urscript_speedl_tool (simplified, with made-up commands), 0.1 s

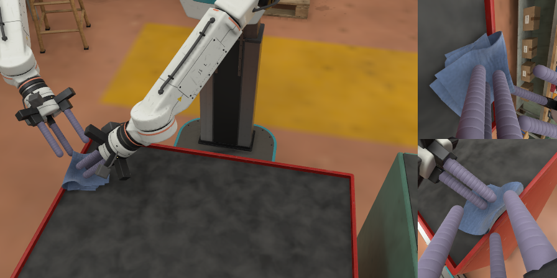R -331 748 689, 55 55 -63, -47 -42 -78, 62. L -295 779 650, -74 67 0, -67 -74 0, 14. Camera 1766, 0 72 69, 100 0 0

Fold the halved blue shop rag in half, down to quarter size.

right: speedl(in_tool([-0.007, 0.002, -0.005, 0.00, 0.00, 0.00]), a=5)
right: rq_move(119)
left: speedl(in_tool([0.000, 0.000, 0.000, 0.00, 0.00, 0.00]), a=5)
left: rq_move(224)
